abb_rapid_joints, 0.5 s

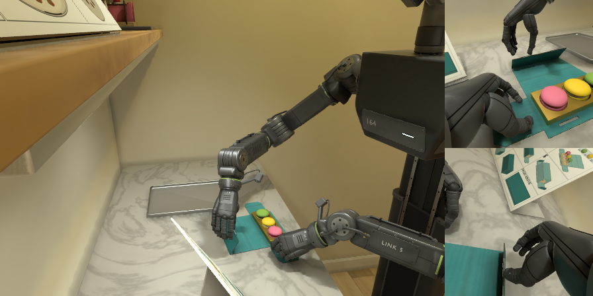R joints 37 32 -49 90 59 -59 -19, 525 -95 876, -2 -1 -100, 55 83 -1, 30, tips 13 16 104, 18 59 105, 4 59 105, -11 59 103, -23 60 92. L joints 11 27 -57 108 4 -44 75, 394 -36 831, -3 -58 -81, -100 7 -2, 15, tips 16 -22 103, 14 -62 104, 5 -37 61, -8 -34 54, -18 -33 49. Torso joints 803. Base. Camera 768 563 1408, -30 -88 -37, -94 33 -2
T_ROB_R: MoveAbsJ [36.5,32.0,-49.5,89.9,58.5,-59.1,-18.9], vmax, fine, tool0;
T_ROB_R: g_MoveTo 30.0;
T_ROB_R: Set_thumb [13.3,16.2,104.3];
T_ROB_R: Set_index [17.6,58.7,105.4];
T_ROB_R: Set_middle [3.5,59.1,105.0];
T_ROB_R: Set_ring [-10.7,58.6,102.6];
T_ROB_R: Set_little [-23.0,59.5,92.2];
T_ROB_L: MoveAbsJ [11.1,26.6,-57.2,108.4,4.1,-44.2,74.8], vmax, fine, tool0;
T_ROB_L: g_MoveTo 15.1;
T_ROB_L: Set_thumb [16.0,-21.5,103.1];
T_ROB_L: Set_index [14.4,-61.8,104.4];
T_ROB_L: Set_middle [5.4,-36.7,61.3];
T_ROB_L: Set_ring [-8.0,-34.0,54.0];
T_ROB_L: Set_little [-17.5,-32.5,49.2];
Set_torso [802.5];
Set_base [0.0,0.0,0.0];

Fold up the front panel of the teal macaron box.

T_ROB_R: MoveAbsJ [34.6,31.7,-46.4,93.8,43.2,-64.4,7.7], vmax, fine, tool0;
T_ROB_R: g_MoveTo 34.7;
T_ROB_R: Set_thumb [12.5,15.4,104.2];
T_ROB_R: Set_index [17.5,62.3,105.4];
T_ROB_R: Set_middle [3.5,62.7,104.9];
T_ROB_R: Set_ring [-10.7,63.5,102.6];
T_ROB_R: Set_little [-23.0,64.9,92.2];
T_ROB_L: MoveAbsJ [11.1,26.1,-57.6,106.9,4.2,-44.2,74.7], vmax, fine, tool0;
T_ROB_L: g_MoveTo 22.0;
T_ROB_L: Set_thumb [12.6,-16.2,104.5];
T_ROB_L: Set_index [12.4,-63.0,105.3];
T_ROB_L: Set_middle [5.4,-36.7,60.5];
T_ROB_L: Set_little [-17.7,-33.0,48.8];
Set_torso [801.7];
